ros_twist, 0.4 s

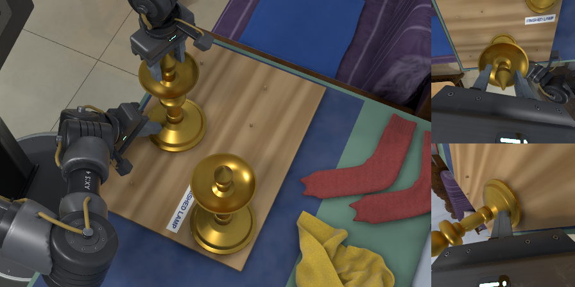R 403 68 828, 47 55 -69, -44 -53 -72, 0. L 436 105 1029, 1 0 -100, -47 -88 0, 48. Camera 710 -479 1983, -13 42 -90, 96 28 -1

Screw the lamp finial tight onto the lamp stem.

right_twist: {linear: {x: 0.000, y: 0.000, z: 0.000}, angular: {x: 0.00, y: 0.00, z: 0.00}}
right_gripper: {position: 0.000}
left_twist: {linear: {x: -0.001, y: 0.000, z: 0.000}, angular: {x: -0.01, y: 0.00, z: 1.17}}
left_gripper: {position: 0.048}
